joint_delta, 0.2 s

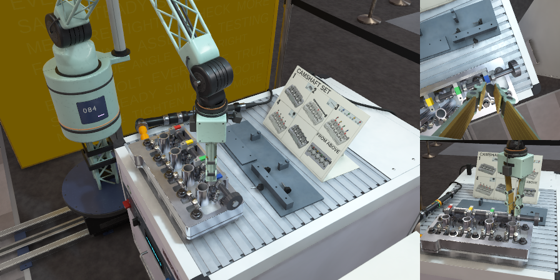R joints -13 45 91 0 44 -47, 855 198 198, 0 0 -100, 87 -50 0, 24. Torso joints 143. Camera 1572 -217 995, -67 39 -63, 50 87 0

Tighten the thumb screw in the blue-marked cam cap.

R500501498501501719476
